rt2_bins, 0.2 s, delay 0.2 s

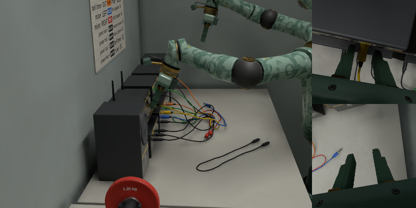R 664 -208 293, 25 8 -97, 31 -95 0, 30. L 617 434 163, 41 14 -90, 31 -95 0, 30. Base. Camera -59 1758 622, 43 -85 -30, -90 -44 -4

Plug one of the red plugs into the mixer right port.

0 128 128 128 128 128 128 186 120 126 148 128 128 128 184 128 128 128
